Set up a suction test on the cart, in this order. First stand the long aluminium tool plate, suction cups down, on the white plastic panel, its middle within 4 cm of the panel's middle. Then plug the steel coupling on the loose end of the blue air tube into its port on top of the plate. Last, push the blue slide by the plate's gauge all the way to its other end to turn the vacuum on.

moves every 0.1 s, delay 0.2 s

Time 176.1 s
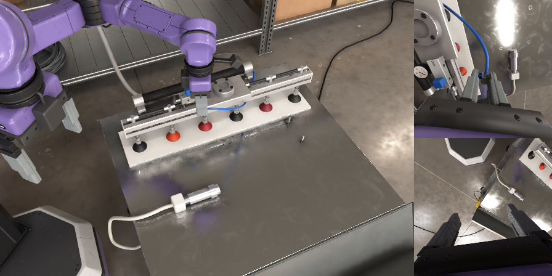C552 R438621338500600500540500592094e372580288 L493684418501600495495495400021e424638469

L477496523502544500500
L477496524502544500500
L477497524502543500500
L478497523502541500500
L481500520502535500500
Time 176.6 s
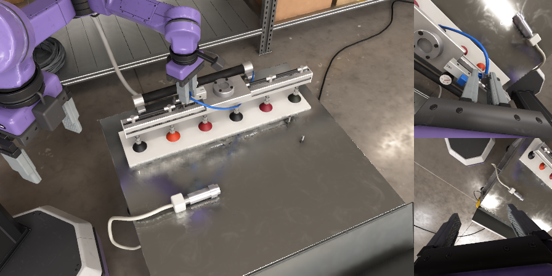C552 R438621338500600500540500592094e372580288 L484682427500600498439498421021e415636476

L484504517501529500500e480494509
L489507512501520500500e485495506
L493509507500512500500e490496504
L496507503e495498501
Le498499500
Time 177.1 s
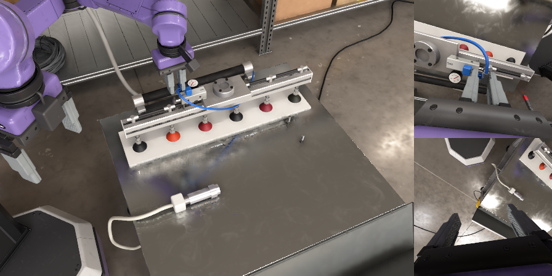C552 R438621338500600500540500592094e372579287 L476683436500600500408500460021e406633481

hold
hold
hold
hold
L500504500
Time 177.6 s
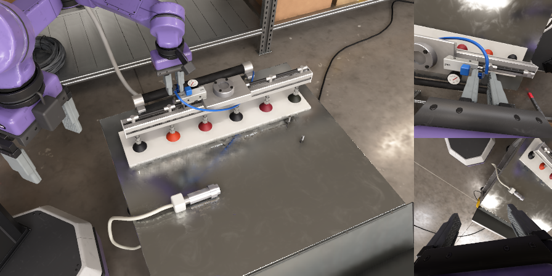C552 R438621338500600500540500592094e372580287 L476685436500600500407500462021e405633482

L500508500
L500512500
L499513500
L499513500
L500512500
L500510500
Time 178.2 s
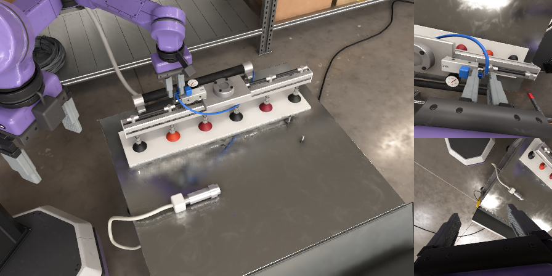C552 R438621338500600500540500592094e372580287 L476688436500600500407500462021e405633482

L500508500
L500505499
hold
hold
hold
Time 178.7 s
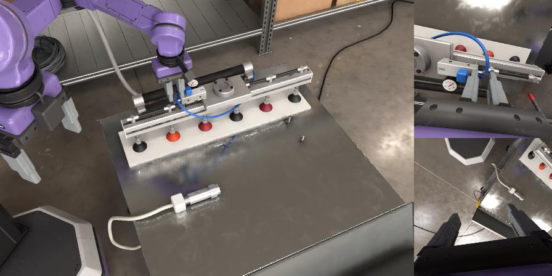C552 R438621337500600500540500592094e372580287 L476691436500600500407500462021e405633482

L500502499
L500500499
L500498499
L500497500
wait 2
L500497499
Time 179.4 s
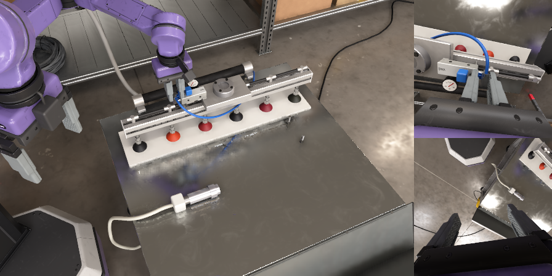C552 R438621338500600500540500592094e372580287 L476691436500600500407500462021e405633482

hold
hold
L500497499500501500513
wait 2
L499500500500500500500
L500501501500500500506
hold
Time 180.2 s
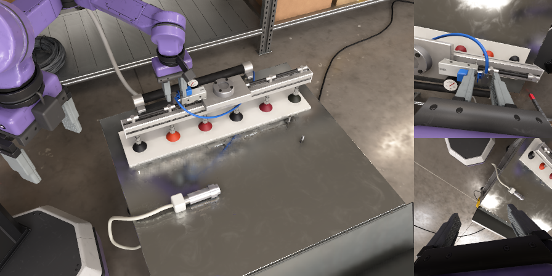C552 R438621337500600500540500592094e372580287 L476690436500600500407500463034e405633481

L502500501500500500508
L503500502
L504501502500499500509
L504501502
L503501502500500500508
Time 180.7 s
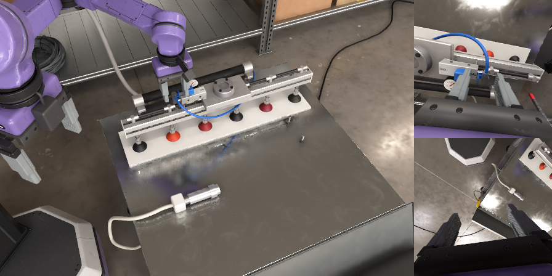C552 R438621337500600500540500592094e372580287 L476690436500600500407500463057e405633481

L503501502
L503500501500500500506
L503500501
hold
hold
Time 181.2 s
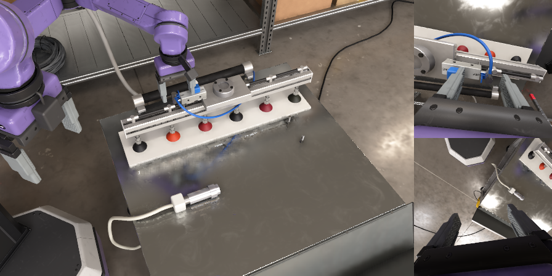C552 R438621337500600500540500592094e372580287 L477691437500600500407500463070e406634481

hold
hold
hold
hold
hold
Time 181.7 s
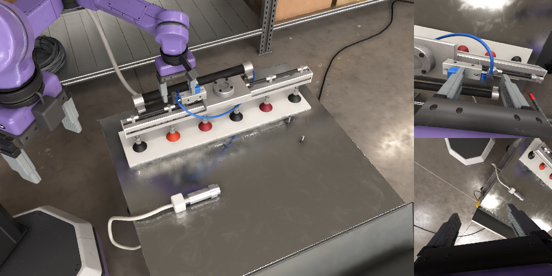C552 R438621338500600500540500592094e372580287 L478691437500600500407500463070e406634481

L500495500
L499488499
L498475499
L497464499500500499513
L494454498500500500500
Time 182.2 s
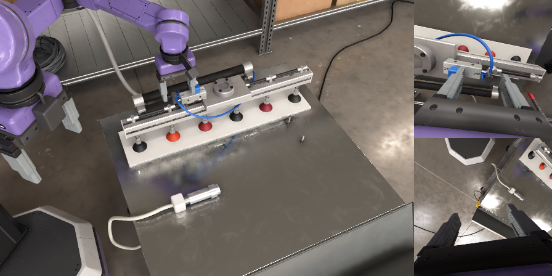C552 R438621338500600500540500592094e372580287 L477689437500600500407500463070e406634481

L491448498500500500515
L489449497
L489455498
L492470498
L496484499
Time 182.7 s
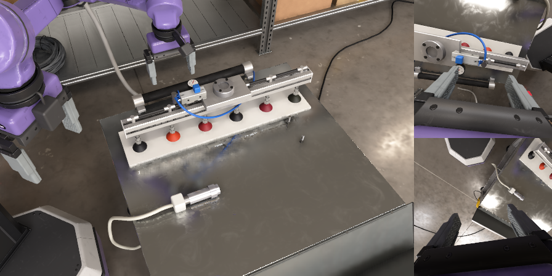C552 R438621337500600500540500592094e372580287 L474668436500600500407500463094e405632481

hold
hold
hold
hold
hold
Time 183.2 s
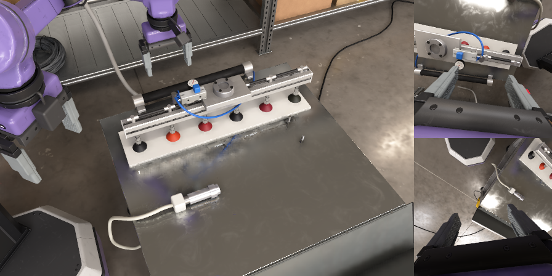C552 R438621338500600500540500592094e372580287 L473664436500600500407500463094e406632481

hold
hold
hold
hold
hold
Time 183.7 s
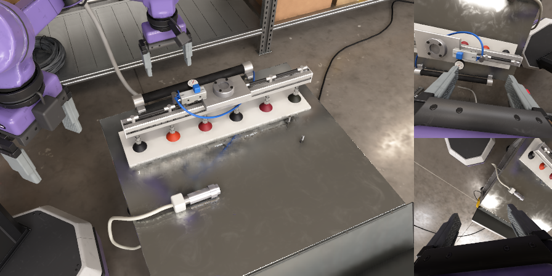C552 R438621338500600500540500592094e372580287 L473664436500600500407500463094e406632481

hold
hold
hold
hold
hold
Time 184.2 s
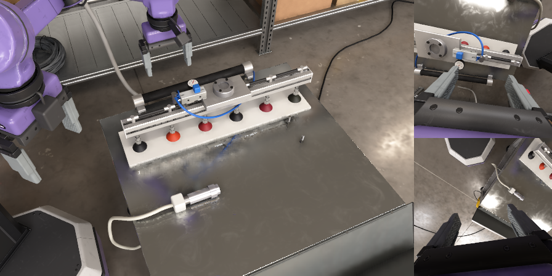C552 R438621338500600500540500592094e372580287 L473664436500600500407500463094e406632481

done
